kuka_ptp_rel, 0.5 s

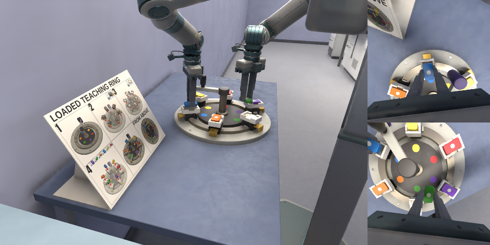R joints 50 12 -95 122 -131 100 -54, 317 30 124, 1 0 -100, -31 -95 0, 31. L joints 76 36 -115 109 -113 63 -49, 503 180 105, 0 0 -100, 76 -64 0, 31. Torso joints 932. Base. Camera -90 1040 546, 52 -72 -46, -80 -60 1

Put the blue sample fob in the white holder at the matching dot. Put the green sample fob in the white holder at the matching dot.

R: PTP_REL {A1 1.24, A2 -7.16, A3 -6.56, A4 -3.19, A5 0.05, A6 -2.91, A7 1.84}
R: GRIP(21.9)
L: PTP_REL {A1 0.12, A2 -0.08, A3 0.06, A4 0.08, A5 0.13, A6 0.17, A7 0.08}
L: GRIP(21.9)
SET_torso({t1 -1.3})
